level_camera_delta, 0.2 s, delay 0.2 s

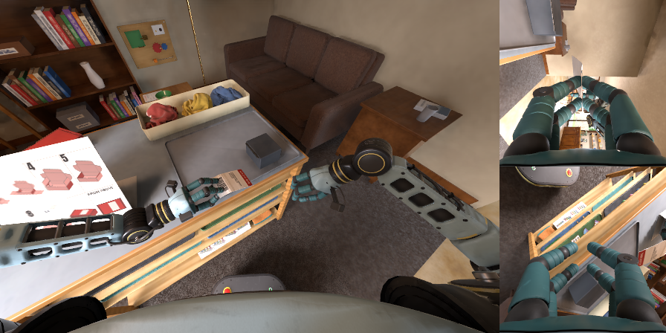R 150 462 248, -51 86 7, -86 -50 -5, 12, tips 18 -14 131, 19 14 131, -19 14 131, -19 -14 131. L -97 428 249, 86 1 51, 1 -100 1, 0, tips 18 4 130, 19 -7 131, -19 -6 130, -19 5 130. Base. Head -3 53. Camera 1418, 0 80 60, 100 0 0

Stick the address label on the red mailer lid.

R498499499500500500499t500500500i500500500m500500500r500500500 L498500498500500500500t500482490i500527482m500524485r500478487 B465557507 E500500
